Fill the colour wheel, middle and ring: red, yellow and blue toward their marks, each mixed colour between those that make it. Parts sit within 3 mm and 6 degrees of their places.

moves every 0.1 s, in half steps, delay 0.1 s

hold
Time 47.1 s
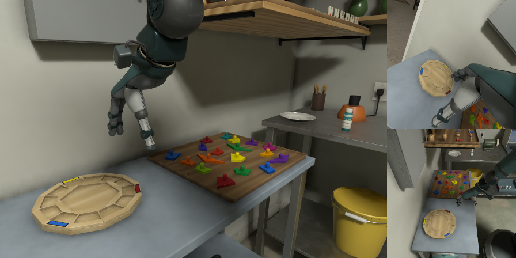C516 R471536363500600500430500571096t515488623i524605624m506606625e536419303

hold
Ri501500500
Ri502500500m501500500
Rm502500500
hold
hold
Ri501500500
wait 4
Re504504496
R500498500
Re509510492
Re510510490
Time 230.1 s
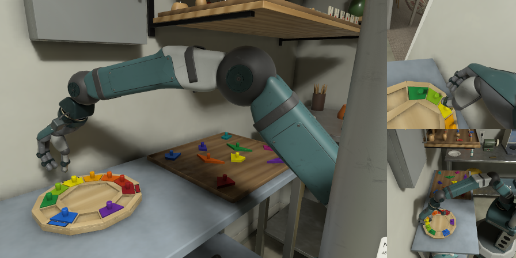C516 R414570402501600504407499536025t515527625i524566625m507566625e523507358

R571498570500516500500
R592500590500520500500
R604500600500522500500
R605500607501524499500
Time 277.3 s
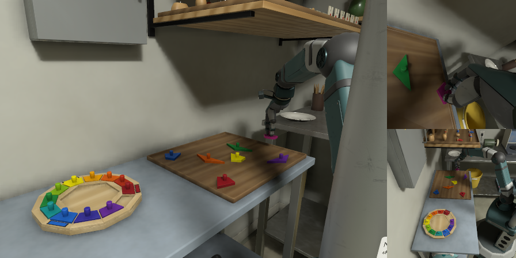C516 R577571487496599485509516598007t515535624i524557625m506555625e575500379

R416496445488524519500
R396502433484530523500
R385504427481532523500
R384502422479532522500
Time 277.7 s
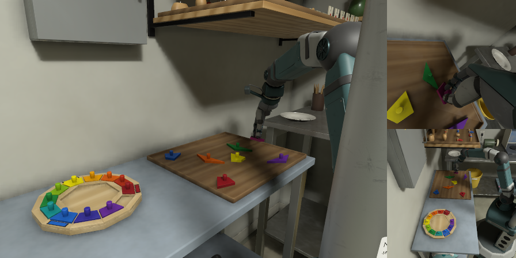C516 R557571474478595478525528593007t515535624i524557625m506555625e571495371

R385498418478532518500
R385496418478530515500
R383496418478530512500
R378498417478530509500
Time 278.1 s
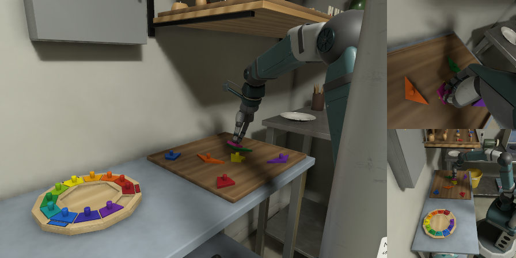C516 R533570458462588471540544581007t515535624i524557625m506555625e566492364

R380502415479528506500
R378506417479526504500
R376506416479526501500
R373504416480526499500
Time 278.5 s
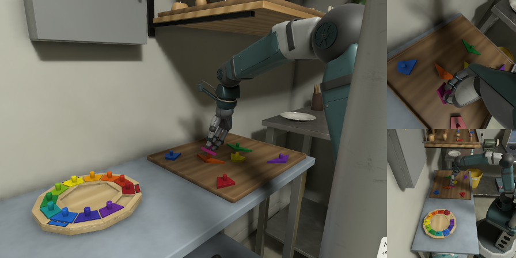C516 R509571441453582467552556564007t515535624i524557625m506555625e561492360

R373504416482526495500
R375502419483526494500
R377500421485524490500
R377498421486524488500
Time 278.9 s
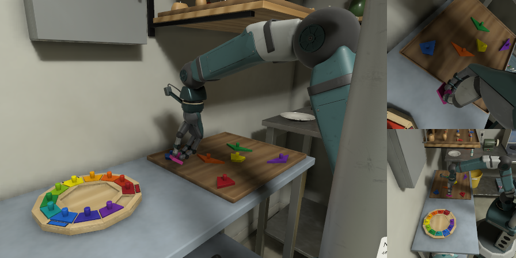C516 R484571424450580466565560546007t515535624i524557625m506555625e551494360

R377502421489526485500
R375502422491526484500
R374498421493526484500
R381500425498526483500
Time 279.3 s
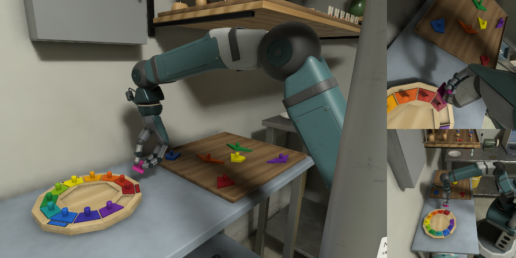C516 R459571408453583470578555529007t515535624i524557625m506555625e535501361

R395506428498524483500
R420516443500518486500
R447526464500512492500
R474528484502508496500
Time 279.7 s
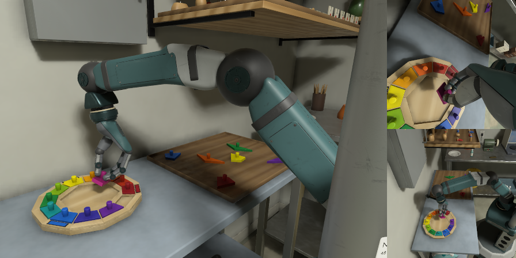C516 R442574395458587476587547517007t515535624i524557625m506555625e520511361

R492524497
R500518500
R503516503
R497518500499498501500
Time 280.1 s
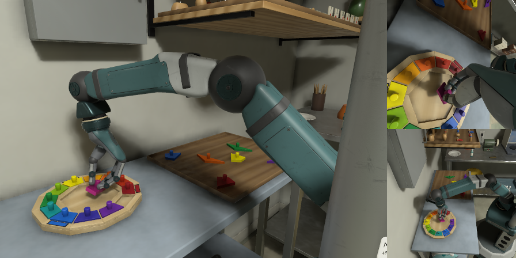C516 R441578395458588477587546516007t515535624i524557625m506555625e519512361

R490516498
R486518494500498500500
R486518494500498500500
R489518494t501504499i500500501m500499499
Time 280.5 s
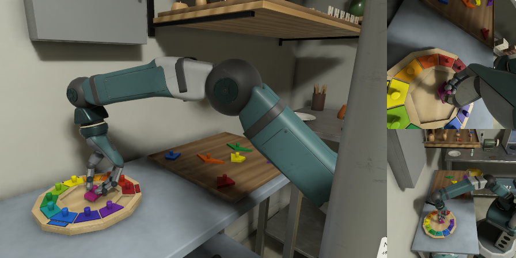C516 R438582394458588476587546517008t515533625i523556624m506555625e517514361

R494512497500498500500
hold
hold
R501502501t501505499
R501496501t500502500i500501500
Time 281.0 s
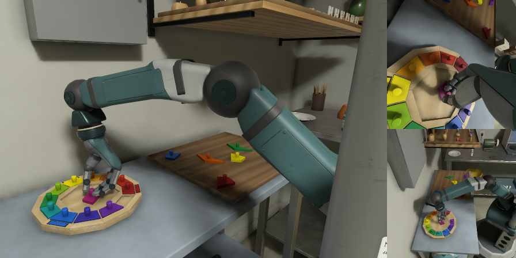C516 R438582393458588476587546518008t514531625i523554624m506554625e516514361

R501494501t500499500m500501500
R501492501t500497500i500503500m500503500
R501484501t500495500i500505500m500506500
R501474501500496503500t501494499i500509500m500510500
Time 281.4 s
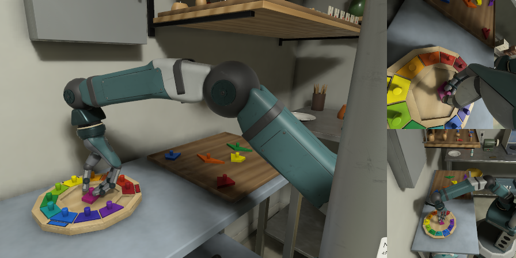C516 R438581393459588476587546518011t514530625i523556625m506556625e517514361

R501472501500486506500t501498499
R501476504500474511500i500505501
R501486504499456517500t500501500
R501494504502442523500
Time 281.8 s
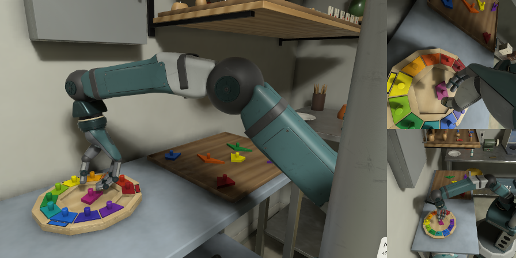C516 R438576393457586471583550526024t515526624i523565625m506565625e519512360

R500500503505430526500t500501500
R499500501509424527500
R497500503513422526500
R497498503518420525500
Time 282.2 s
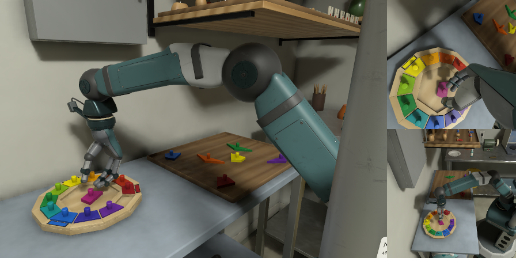C516 R438575393462580453547560564024t515527624i523566626m506566625e527505358

R496498501520420522500
R496496498523420519500
R496496498528420518500
R496498498532420517500
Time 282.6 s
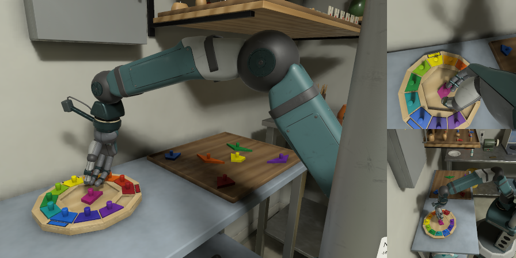C516 R437575393480583448495552585024t515527624i523566626m506566625e532501356

R496498496536420515500
R496498493539420513500
R497498494542422510500
R497498494544424509500i500501500
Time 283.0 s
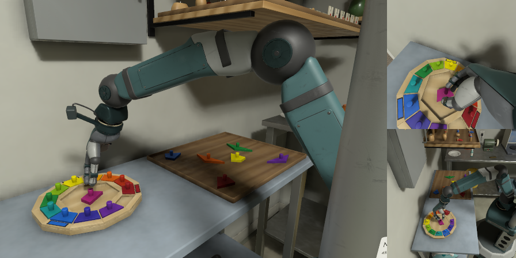C516 R437575393497593464443527577024t515527624i523566626m506566625e536498353

R499498493544432509500
R500498492539442507500
R502500493530458505500
R499500496518474502500
